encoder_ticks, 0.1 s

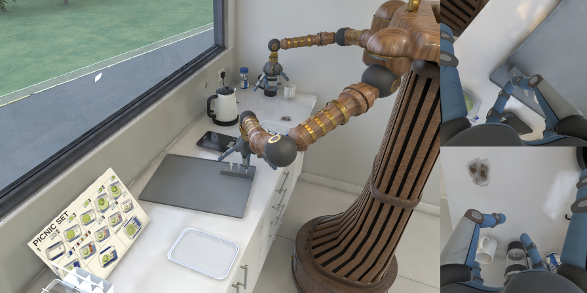R joints 66 77 -97 82 79 -81 49, 695 -538 168, -1 2 -100, 85 -53 -2, 53, tips 0 -37 179, 146 0 158, 0 36 179, -146 0 157. L joints 58 71 -112 111 65 -74 -23, 579 229 80, 1 -7 -100, -15 99 -7, 0, tips 0 8 178, 142 0 161, 0 -10 179, -141 0 162. Torso joints 503. Base. Camera 151 1445 1102, 35 -74 -57, -91 -42 -2
2803,2928,939,2978,2952,1125,2606,53,0,-37,179,146,0,158,0,36,179,-146,0,157,2707,2854,778,3306,2792,1207,1790,0,0,8,178,142,0,161,0,-10,179,-141,0,162,503,0,0,2048

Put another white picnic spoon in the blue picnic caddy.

2803,2927,939,2978,2952,1126,2606,53,0,-37,179,146,0,158,0,36,179,-146,0,157,2705,2865,781,3313,2801,1207,1796,0,0,-1,173,134,0,167,0,5,170,-133,0,168,503,0,0,2048
